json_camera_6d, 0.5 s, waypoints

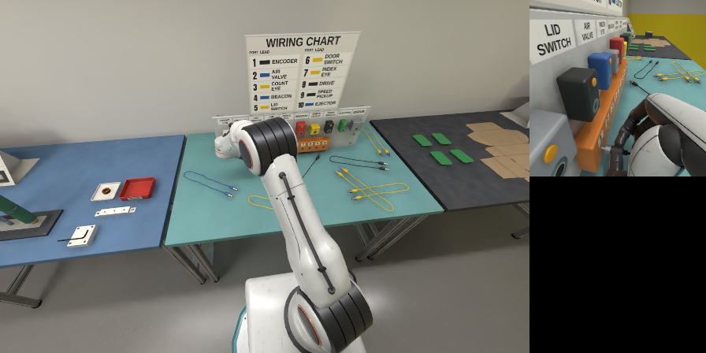R -26 -103 1031, -2 15 99, 100 -2 3, 0, tips 25 50 154, 26 80 156, 9 64 89, -14 61 79, -31 59 72. Base. Head -8 49. Camera 1594, 0 -66 -75
{"arm": {"position": [-0.026, -0.103, 1.031], "rotation": [-0.028, -0.988, 0.149, 0.999, -0.024, 0.027], "gripper": 0.000, "thumb": [0.025, 0.050, 0.154], "index": [0.026, 0.080, 0.156], "middle": [0.009, 0.064, 0.089], "ring": [-0.014, 0.061, 0.079], "little": [-0.031, 0.059, 0.072]}, "base": [0.000, 0.000, 0.000], "head": [-0.135, 0.849]}

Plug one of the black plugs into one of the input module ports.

{"arm": {"position": [-0.026, -0.104, 1.032], "rotation": [-0.028, -0.988, 0.150, 0.999, -0.024, 0.027], "gripper": 0.000, "thumb": [0.026, 0.062, 0.149], "index": [0.028, 0.069, 0.151], "middle": [0.009, 0.063, 0.090], "ring": [-0.015, 0.061, 0.080], "little": [-0.031, 0.059, 0.073]}, "base": [0.000, 0.000, 0.000], "head": [-0.133, 0.849]}
